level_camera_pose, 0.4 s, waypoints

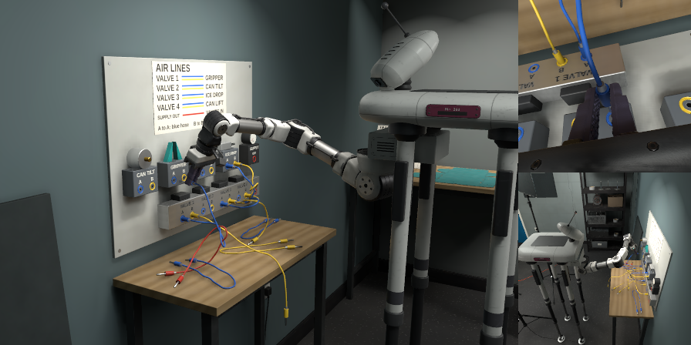R -225 350 1662, -41 88 26, -51 1 -86, 14. Base. Camera 1491, 0 19 98, 100 0 0
R444587665459588526449501414014 B500500500

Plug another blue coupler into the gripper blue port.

R439587668459587526449501414000
